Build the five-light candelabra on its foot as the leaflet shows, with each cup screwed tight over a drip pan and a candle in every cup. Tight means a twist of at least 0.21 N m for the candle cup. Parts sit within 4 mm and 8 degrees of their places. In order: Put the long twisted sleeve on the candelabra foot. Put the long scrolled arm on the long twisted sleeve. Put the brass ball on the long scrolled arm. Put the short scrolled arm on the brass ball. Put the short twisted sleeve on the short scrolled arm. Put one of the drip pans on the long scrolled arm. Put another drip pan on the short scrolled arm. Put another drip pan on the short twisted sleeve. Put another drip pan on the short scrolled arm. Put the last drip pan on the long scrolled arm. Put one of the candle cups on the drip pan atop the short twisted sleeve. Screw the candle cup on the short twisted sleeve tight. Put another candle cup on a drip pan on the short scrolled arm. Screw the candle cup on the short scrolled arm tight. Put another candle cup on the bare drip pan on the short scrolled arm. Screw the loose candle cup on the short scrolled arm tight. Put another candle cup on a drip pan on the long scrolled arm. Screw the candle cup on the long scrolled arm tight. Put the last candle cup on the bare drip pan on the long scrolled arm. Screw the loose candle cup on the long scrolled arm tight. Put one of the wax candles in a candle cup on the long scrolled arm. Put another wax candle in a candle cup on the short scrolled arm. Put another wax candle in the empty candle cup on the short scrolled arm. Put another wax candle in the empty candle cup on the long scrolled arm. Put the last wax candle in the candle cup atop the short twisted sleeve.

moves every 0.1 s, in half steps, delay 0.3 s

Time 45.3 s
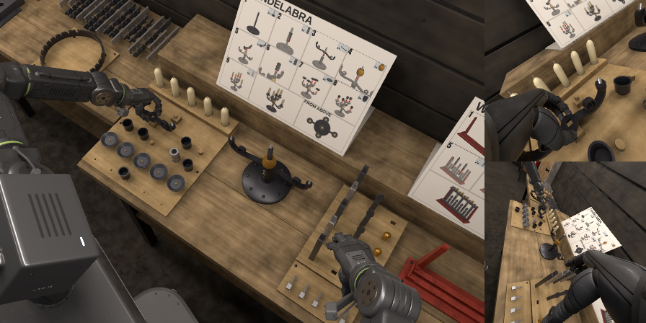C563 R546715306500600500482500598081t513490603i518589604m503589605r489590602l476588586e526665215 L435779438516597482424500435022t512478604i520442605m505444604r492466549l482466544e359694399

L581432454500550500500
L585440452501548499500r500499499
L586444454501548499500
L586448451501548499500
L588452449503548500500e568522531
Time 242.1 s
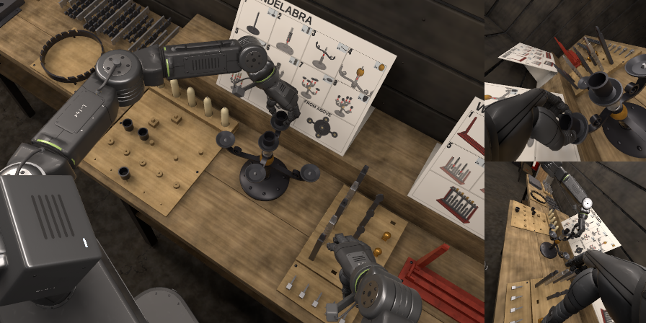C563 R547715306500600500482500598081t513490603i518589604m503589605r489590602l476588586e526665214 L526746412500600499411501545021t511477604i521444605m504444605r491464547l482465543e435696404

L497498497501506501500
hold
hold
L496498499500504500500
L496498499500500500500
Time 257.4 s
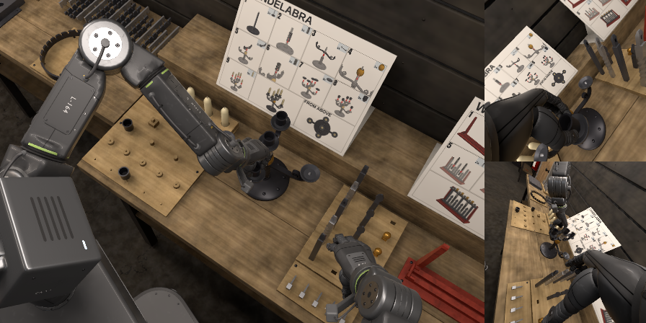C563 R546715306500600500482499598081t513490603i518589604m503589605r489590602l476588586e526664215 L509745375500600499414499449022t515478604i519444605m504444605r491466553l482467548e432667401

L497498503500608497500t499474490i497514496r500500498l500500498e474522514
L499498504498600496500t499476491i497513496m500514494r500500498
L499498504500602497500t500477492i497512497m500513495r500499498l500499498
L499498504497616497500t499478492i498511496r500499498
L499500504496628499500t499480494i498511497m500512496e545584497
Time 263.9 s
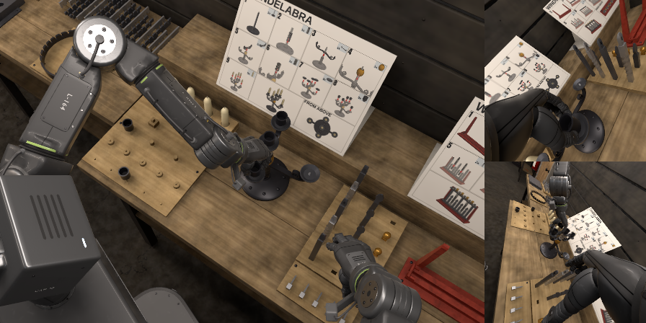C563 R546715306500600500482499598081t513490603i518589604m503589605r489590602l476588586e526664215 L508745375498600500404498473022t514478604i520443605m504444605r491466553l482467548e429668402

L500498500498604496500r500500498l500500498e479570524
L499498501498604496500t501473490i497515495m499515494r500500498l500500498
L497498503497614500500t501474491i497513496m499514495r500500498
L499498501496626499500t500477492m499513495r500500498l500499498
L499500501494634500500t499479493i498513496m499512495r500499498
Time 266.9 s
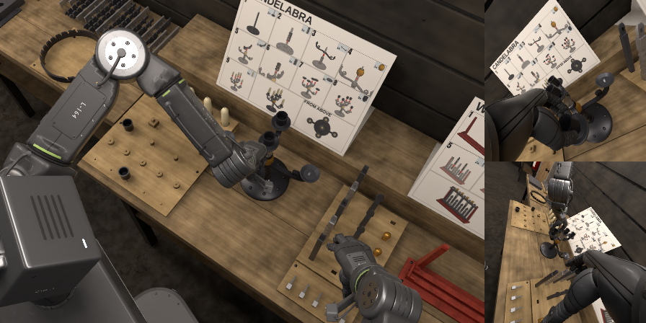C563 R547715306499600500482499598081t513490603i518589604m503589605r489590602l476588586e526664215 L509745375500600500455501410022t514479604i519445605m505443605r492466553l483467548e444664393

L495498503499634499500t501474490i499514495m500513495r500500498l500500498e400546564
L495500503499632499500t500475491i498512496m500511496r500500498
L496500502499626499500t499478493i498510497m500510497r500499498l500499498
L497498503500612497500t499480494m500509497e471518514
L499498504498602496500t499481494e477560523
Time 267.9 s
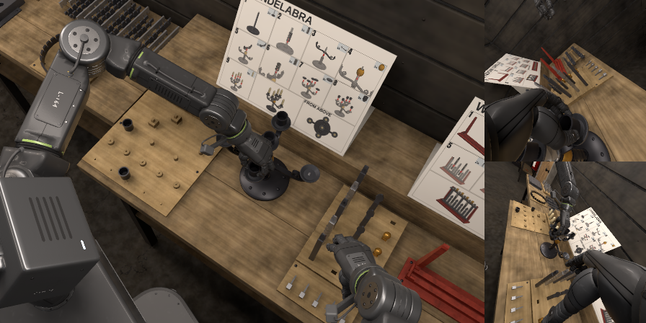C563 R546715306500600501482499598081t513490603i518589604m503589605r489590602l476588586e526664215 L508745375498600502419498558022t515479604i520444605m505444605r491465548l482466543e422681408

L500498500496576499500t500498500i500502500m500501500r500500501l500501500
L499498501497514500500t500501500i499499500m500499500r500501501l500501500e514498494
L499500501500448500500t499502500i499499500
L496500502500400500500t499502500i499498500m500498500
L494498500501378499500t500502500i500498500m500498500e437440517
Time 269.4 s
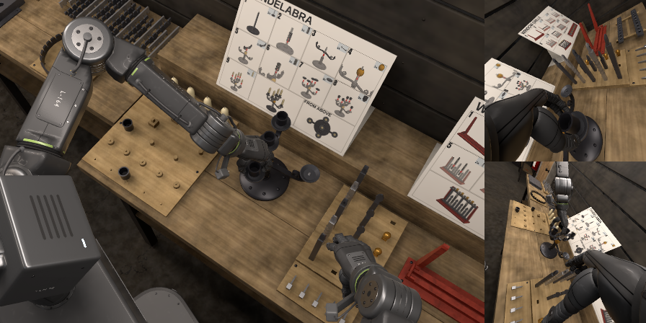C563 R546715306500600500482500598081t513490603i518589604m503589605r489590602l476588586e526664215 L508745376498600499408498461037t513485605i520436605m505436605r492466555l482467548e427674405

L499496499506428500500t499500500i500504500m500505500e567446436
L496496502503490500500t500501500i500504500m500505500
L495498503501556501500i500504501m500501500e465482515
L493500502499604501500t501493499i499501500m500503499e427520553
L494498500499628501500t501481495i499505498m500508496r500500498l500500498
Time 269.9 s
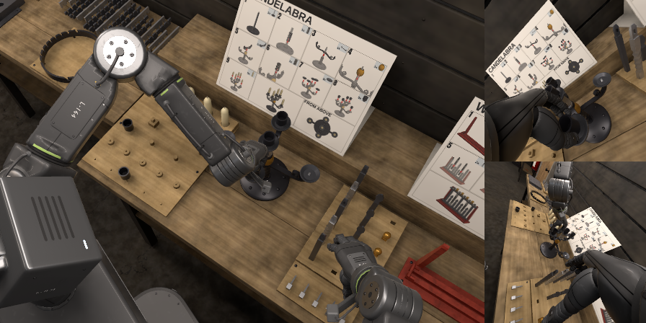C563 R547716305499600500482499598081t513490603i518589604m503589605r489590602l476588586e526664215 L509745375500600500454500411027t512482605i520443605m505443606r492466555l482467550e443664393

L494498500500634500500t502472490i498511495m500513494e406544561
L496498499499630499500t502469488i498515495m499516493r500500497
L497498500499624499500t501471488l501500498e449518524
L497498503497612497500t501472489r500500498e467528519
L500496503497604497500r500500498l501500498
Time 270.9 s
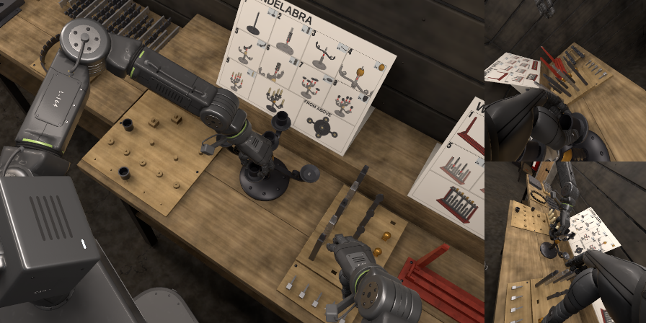C563 R546715306500600501482499598081t513490603i518589604m503589605r489590602l476588586e526664215 L508745375498600502418497558022t515478604i520444605m505444605r492467550l482467545e423680408

L499498499494580498500t500497499i499502499m499503499r500500501l500500501
L499498499497522500500t500501500i501500500m499500500
L497498500500454500500t500501500i500499500m500499500
L496498502501404499500t499502500i500499500m500498500e438466522
L496498502501378499500t500502500i500498500m500498500
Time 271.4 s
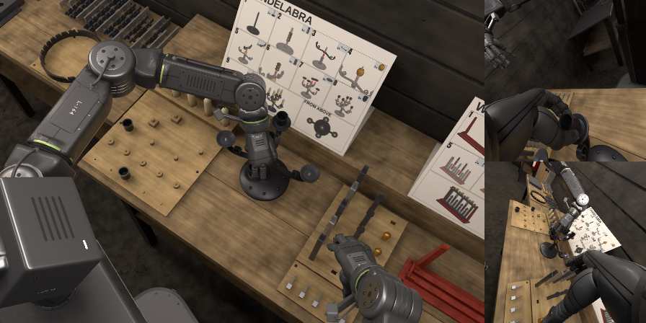C563 R547715306499600500482499598081t513490603i518589604m503589605r489590602l476588586e526665215 L509745376499600500475500597025t516480604i521442605m505443605r492466549l482467545e433690405

L496496499500374497500t499505500i500495500m500495500r500500502l500500501e453416504
L497496497498382496500i499495500
L497496495498394496500t498503500l500500501e496420483
L497496495499398499500i499500500r500500502l500500501e501470493
L498498496499386499500l500500501
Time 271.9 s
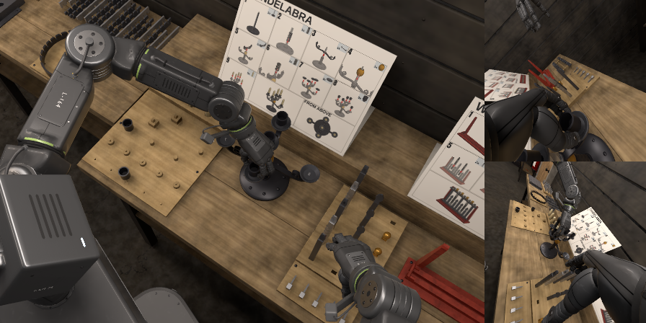C563 R546715306500600500482500598081t513490603i518589604m503589605r489590602l476588586e526664215 L508745376498600501409498541036t514485604i520436605m505437605r492466551l482467546e422676407

L500496500501372496500r500500502l500500501
L501496501504364496500l500500501
L503496500504362496500t500496500i500504500m500505500r500500502l500500503e590488459
L501498499504362498500t500495500e611452430
L499496499504380498500i500504500m500505500e604432416
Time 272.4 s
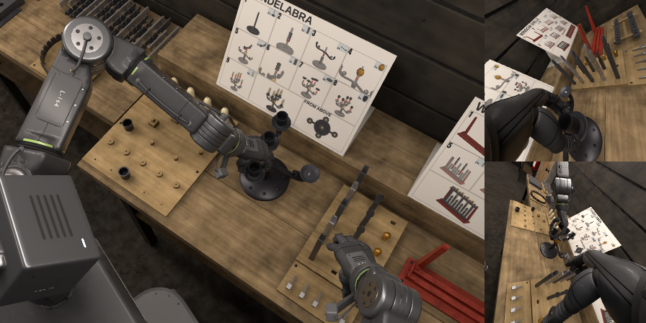C563 R546715306500600500482500598081t513490603i518589604m503589605r489590602l476588586e526664215 L508745376498600499412498453036t513485604i520436605m505437605r492466554l482467548e427674405

L497496497506422500500t500496500i500504500m500504500
Lt500501500i500504500
L496498502501488501500t500491498i500503499m500505498
Lt501481495i499507498m500510496r500500498l500500498
Ll501500498
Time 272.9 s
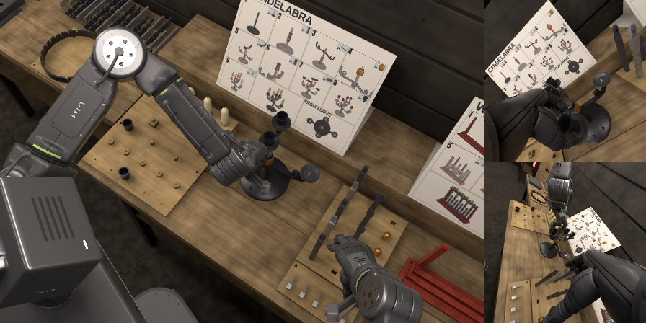C563 R547715306499600500482499598081t513490603i518589604m503589605r489590602l476588586e526664215 L509745375500600500457500410027t513481604i520443605m505442606r492466555l482467550e444665393

L497498500500516500500t502478493i499508498m500510496r500500497
L497498500500560500500t502475491i499510497m499512495l501500498e462496525
L496498502499602501500t502475491r500500498e428508548
L496498502499626501500t502472489i498511496m500513494r500500498l500500498
L495498503499632499500m500514494r500500498l500500498e403542561
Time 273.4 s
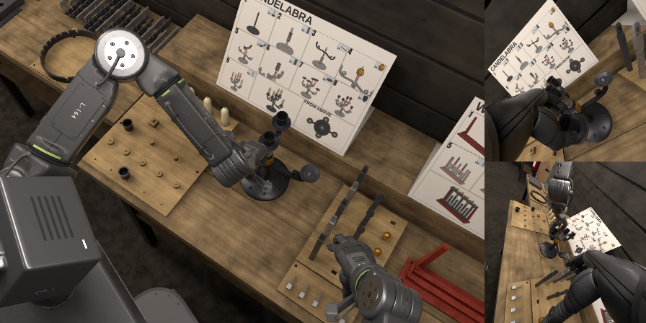C563 R547715306499600501482499598081t513490603i518589604m503589605r489590602l476588586e526664215 L509745375500600500448500415022t513479604i520445604m505443605r492467552l483467548e442664394

L495500503499630499500r499500498
L495500503499624499500t501473489m500513494r499500498l500500498
L497498503499614499500t500474490m500513495r500499498e466518518
L500498503497604497500
L502498504497600497500
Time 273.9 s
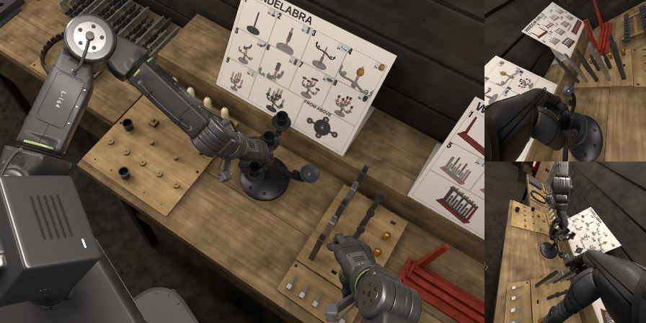C563 R547715306499600500482499598081t513490603i518589604m503589605r489590602l476588586e526665215 L508745375497600500400497494022t515477604i519443604m504443605r492467549l482467545e425669404

L500500506497608497500
L499498504496620499500t497474490r499499499l500499499
L499498501496630499500e553576491
L499498501494628498500t497481493i499510497m501510496r500499500
L500498500494590498500t499494499i500503500m500504499r501500500
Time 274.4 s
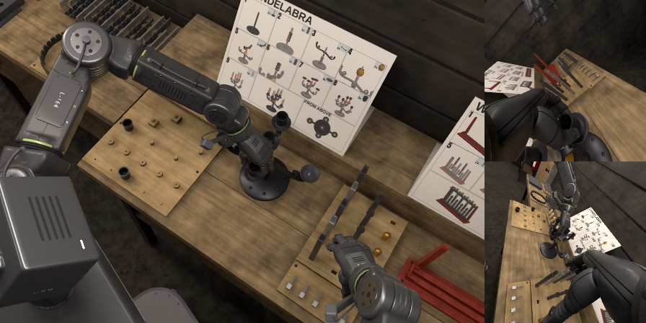C563 R546715306500600501482499598081t513490603i518589604m503589605r489590602l476588586e526664215 L508745375498600502427497568021t517477604i519443604m504444605r492466548l482466543e424682408

L499498499496536499500t500501500i499500500m499500500r501501501l500501501
L497498500499466499500t500501500i500499500m500499500e479490508
L497498500500412500500t499502500i500499500m500498500
L496498502500382500500t499502500i500498500m500498500e436444518
L496496499501372499500t499506500i500496500m500495500r499500501l500500501
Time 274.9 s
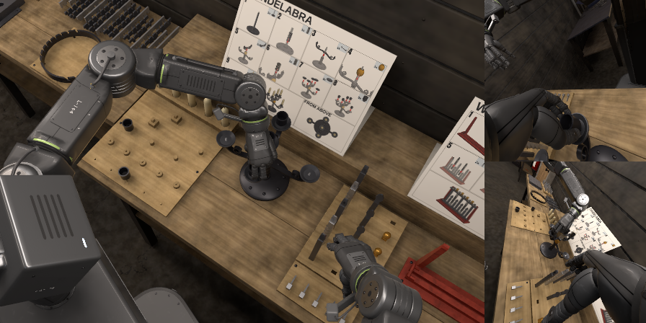C563 R547715306500600500482500598081t513490603i518589604m503589605r489590602l476588586e526664215 L509745376499600500469500595025t517479604i519441605m504442605r492466548l482467544e431689406

L497496497500380497500t498505500i500494500m501496500r499500503l500500502
L497496495498394496500t497503500i500495500m501497500r500501503e496410480
L495498493497402497500i500499500r500500505e502458489
L496498496499394499500t498500500i500502500l501501503e507500498
L499498499500378497500
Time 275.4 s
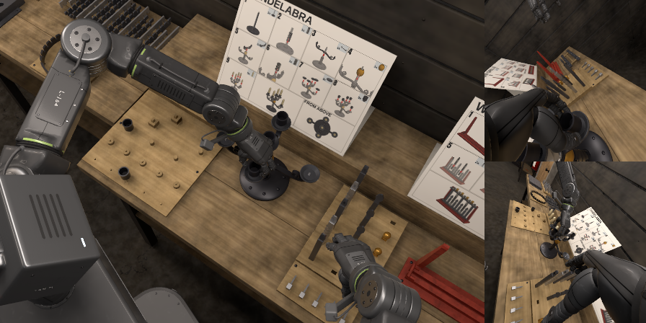C563 R546715306499600500482500598081t513490603i518589604m503589605r489590602l476588586e526664215 L508745376499600501404498529037t514485604i520434605m505437605r492467551l482467546e422672406

L501496501501368496500r500500502
L503496500504364496500t499498500i500502500m501503500l500500502e584494465
L501496499503364497500t499495500i500504500m501505500e605460438
L500496497504372498500i500504500m500505500e614436414
L499496499504410501500t500496500i500504500m500505500e583440424
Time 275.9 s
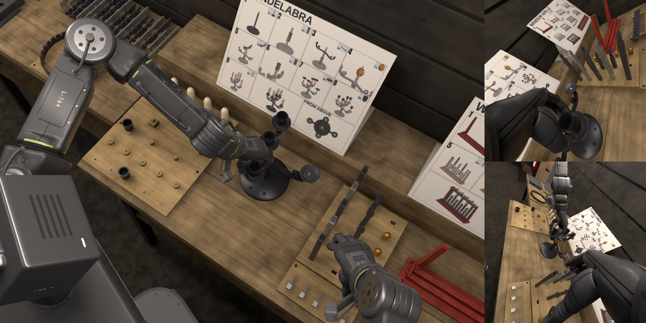C563 R546715306500600500482500598081t513490603i518589604m503589605r489590602l476588586e526664215 L508745376499600498414498449035t513484604i520437605m505438605r492466555l482468549e429673404

L497496500504462501500t500501500i500504500m500504500e542458452
L496498502501530501500i500504500m500501499
L493500502500586500500t501500500i500502500m500502499e439514545
L493500502500622500500t501490498i500502499m500506498r500500499l500499499e409534566
L494500500500634500500t502480495i499506498m500510497r500500497l500500498e402550568
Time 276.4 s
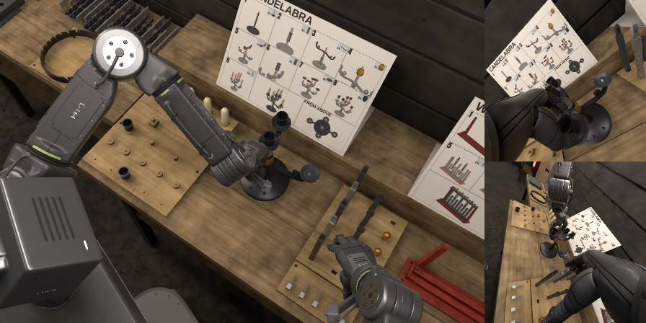C563 R547715306499600500482499598081t513490603i518589604m503589605r489590602l476588586e526664215 L509745375500600500450500413027t512482604i520443605m505442606r492466556l482468550e443662392

L496498499500634500500t502472490i498512496m499514494l501500498e411548555
L496498499499630499500t502470488i498515495m499516493r500500497l501500498e431538538
L497498500497620497500t501472489l501499498
L499498501498610496500r500500498l500500498e478544518
L499498501498606496500r500500498l500500498
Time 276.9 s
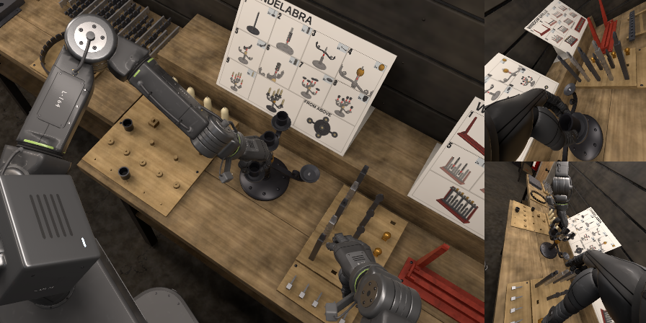C563 R547715306499600500482499598081t513490603i518589604m503589605r489590602l476588586e526665215 L508745375497600500400497500022t514478604i520443605m505443605r492466552l483467547e425670405

L499498501497614497500t501473489r500500498l500500498
L499498501496624499500t501475491i498513496m500514494r500500498
L499498501496632499500t500476491i498512496r500499498l500499499e559574488
L497498500494628498500t499482494i499509497m500511496
L499498499494588498500t499494499i500503499m500504499r500500501l500500501
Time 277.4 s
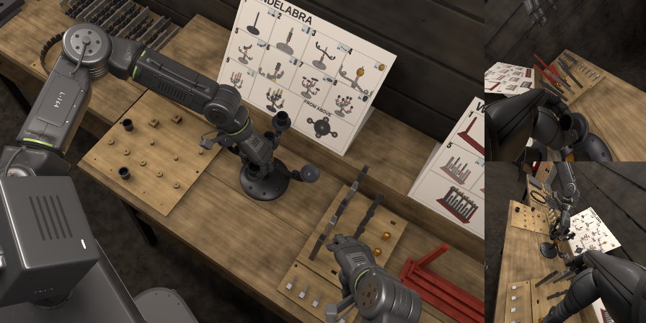C563 R546715306500600500482499598081t513490603i518589604m503589605r489590602l476588586e526664215 L508745376498600502428497569022t514478604i520443605m505444605r492466549l482467544e423684408

L499498499496536499500t500501500i500501500m499500500l500501501
L497498500500466500500i500499500m500499500e483488507
L496500502500412500500t499501500i500499500m500498500
L496500502500380500500t499502500i500498500m500498500e435448519
L496498499499372499500t499506500i499495500m500495500r500500501
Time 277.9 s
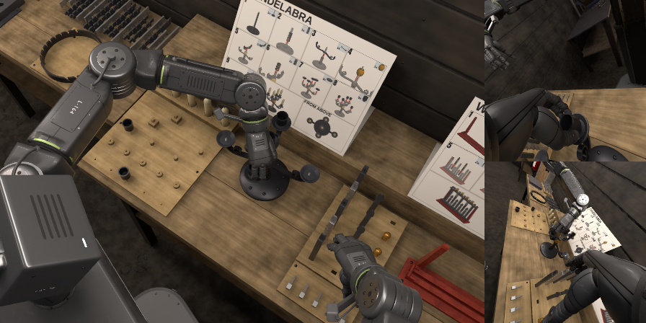C563 R547715306500600500482500598081t513490603i518589604m503589605r489590602l476588586e526664215 L509745376499600500470500595026t515480604i520442605m505443605r492466550l482467545e431690405

L497496497500380497500t499505500i499494500r500500503l500500501
L497496495497392497500t499503500r500500503l501501502e494420486
L495496493499398499500i500499500r500500503l500500504e498464493
L497498495499390499500t499500500i500502500r499500503l500500503e510504498
L500496500501376496500l500500502
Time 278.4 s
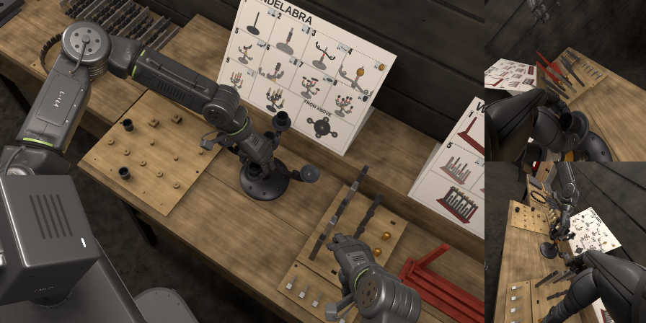C563 R546715306500600500482500598081t513490603i518589604m503589605r489590602l476588586e526664215 L508746376498600501407498536037t514485604i519435605m505437606r492466552l482467546e422675407

L501496501502366494500l500500501e557510484
L501494501504362496500t500497500i500502500m500504499r500500501l500500501e588492464
L501496499504362498500t500495500i500504500m500506499e606458441
L500496497503374500500i500504500m500505500e610438421
L499496499504414501500t500496500i500504500m500504500
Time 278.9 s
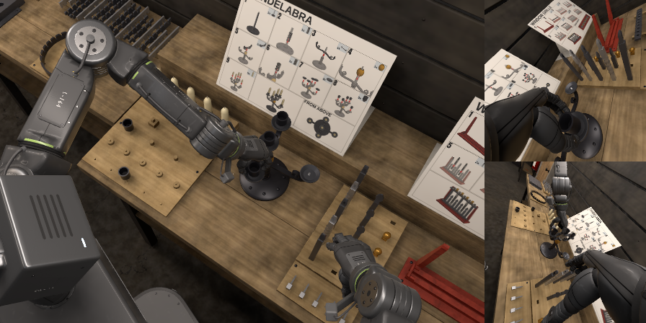C563 R546715306500600500482500598081t513490603i518589604m503589605r489590602l476588586e526664215 L508746376499600498415499448035t513485604i520437605m505438605r491466555l482468549e429675404

L497496500504456501500t500496500i500504500e543472461
Lt500499500i500499500m500501500
Lt501487497i500504499m500507498r500500498l500499499
Lt503475492i499510497m500512495l501500498
L497500500500510500500t503469488i499514496m499515493r500500497l501500498e497494500
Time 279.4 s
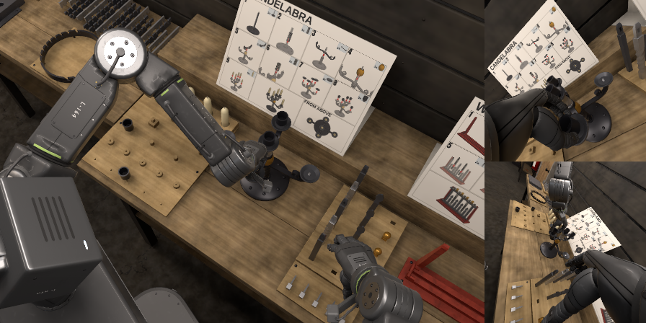C563 R547715306499600500482499598081t513490603i518589604m503589605r489590602l476588586e526665215 L508745375500600500458500409026t512481605i520442605m505442605r491466556l482468550e443666394

L499500501500550500500l501500498e470486516
L499500501500594500500t503469487i498514496m499516493r500500498l501500498
L497500500499624499500r500500498e410526559
L496500502499634499500i498513496m501515494r500500498l500500498
L496500502499634499500t503471489i498513496m501514495r500500498e411544552
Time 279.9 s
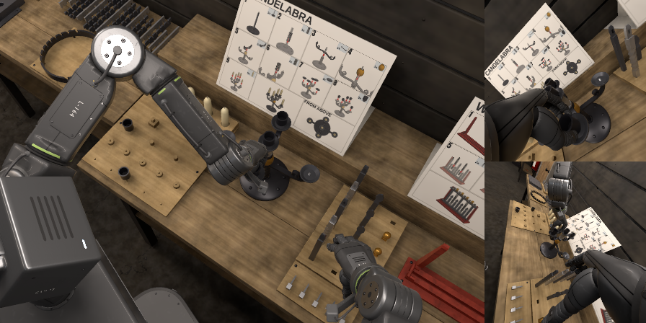C563 R547715306499600501482499598081t513490603i518589604m503589605r489590602l476588586e526664215 L508745375499600500430499429022t513479604i520444605m504444604r492467552l483467547e439665396

L496500502499630499500t502473490i499512496m500513495r500500498l500500498
L496500502499618499500t501475491i499511497r500499498l500499498e460524521
L499500501498608496500t500477492m500513495e473552521
L499500501498602496500t500478493i498511497m501512496r500499499e484588524
L499500501497610497500t500479493i498510497m501511496r500499499l500499499
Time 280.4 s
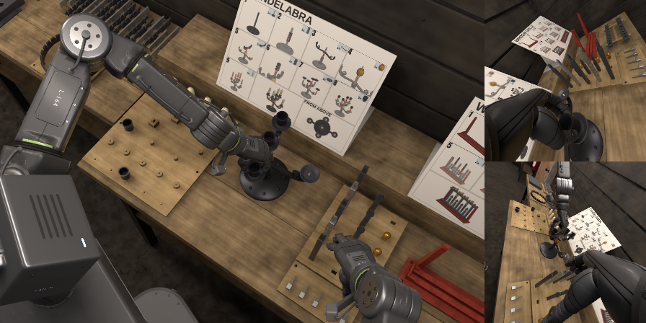C563 R547715306499600500482500598081t513490603i518589604m503589605r489590602l476588586e526664215 L508745375497600500400497509022t514478604i520443605m504444605r492466549l482467544e423670405

L497500503496622499500i498509497
L499500501496632499500t499480493m500511496
Re502498504 L497500500494630498500t499485496i499508498m500508497r500499499e579546474
L497500500494590498500t499495499i500503500m500503499r499500500
L497500500497534497500t500501500i501500500m499500500r500501500
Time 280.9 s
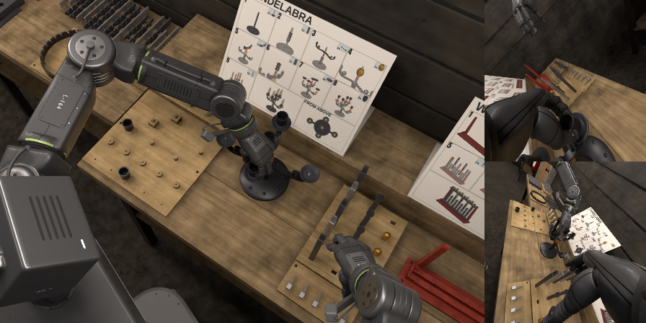C563 R547715306500600500482499598081t513490603i518589604m503589605r489590602l476588586e526664215 L508745376498600501450498587023t515478604i520443605m506443605r492465548l482465543e426688408

L497500500501466499500t500501500i500499500m500499500
L496500502503412500500t499502500i500498500m500498500e442472520
L494500500500382500500t499502500i499498500m500498500
L496498499500372497500t499506500i499495500m500495500r500500501l500500501e447424509
L497496497498380496500t499505500i499495500m500495500r500501502l500501503
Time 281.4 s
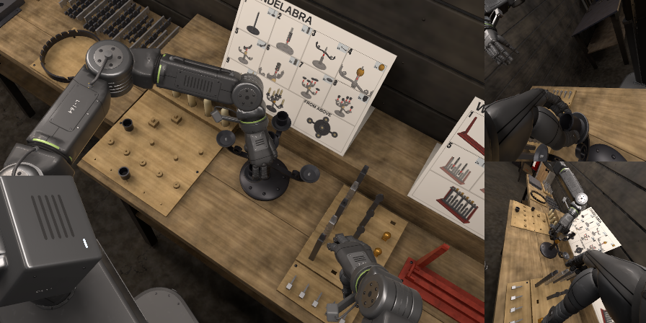C563 R547715306499600500482499598081t513490603i518589604m503589605r489590602l476588586e526664215 L509746376499600501454498589027t515480604i521440605m505441605r492466548l482465543e428689407

L497494495498390496500t499503500m500497500r500500505l500501505
L495496493497396497500i500501500r500500504l500500503e508446485
L497496495499390499500t499500500r500500502l500500502
L499496499500378497500r500500502l500500501
L501496501501370496500l500500501e561506479
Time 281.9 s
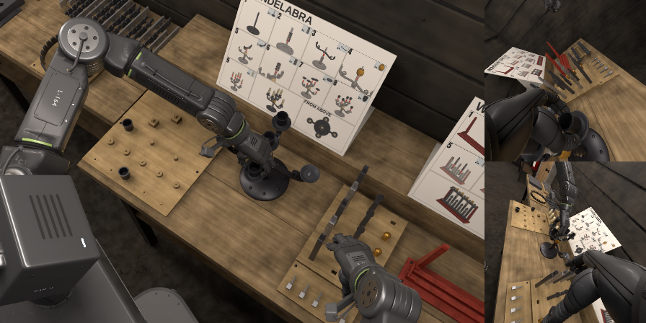C563 R547715306499600500482500598081t513490603i518589604m503589605r489590602l476588586e526664215 L508746376498600501402498520037t513485604i519435605m505436606r492466552l482466547e422673406

L503496500504364496500t500497500i500503500m500504500r500500503l501501503
L501498499503364497500t500495500i500505500m500506500e604472443
L500498497504374498500t500495500i500505500e609448423
L499496499506416500500t500496500i500505500m500506500e581444430
L497496500504470501500t500499500i500501500m500501500e536460460
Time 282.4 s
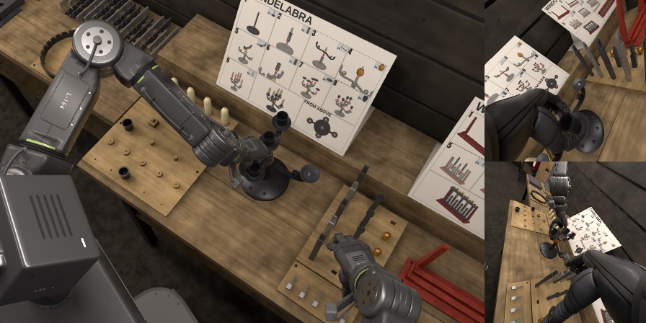C563 R546715306500600500482500598081t513490603i518589604m503589605r489590602l476588586e526664215 L508746376500600498427499431031t513483604i520439605m505440606r492466555l482467550e434672401

L496496502501538501500t501489498i500504499m500505498r500500499l500500499
L494498500499592501500t502477493i499509497m500511495r500500497l500500498e436508542
L493498502500622500500t503469488i498514495m499515493e409532564
L496498502500632500500r500500497l501500498e402546565
L496498502500632500500t501470487i498515495m499517493l501500498
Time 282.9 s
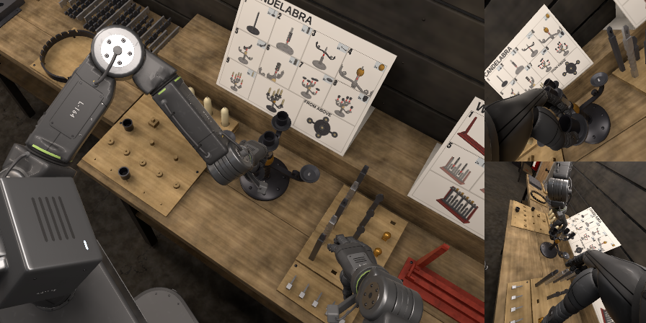C563 R547715306499600501482499598081t513490603i518589604m503589605r489590602l476588586e526664215 L508746375500600500436500423023t514479604i520444605m505443605r492466554l482467549e439664396

L495500503499626499500r500500498
L496498504500616497500t498472489m501516494r500500498l500500498e463512515
L498498506498604496500t497474490i499514496m501515494r500500498l500500498
L500498506498598496500t497476491r500500498
L500498506497606497500t497477492i498512497m500514495r500499498l500500498
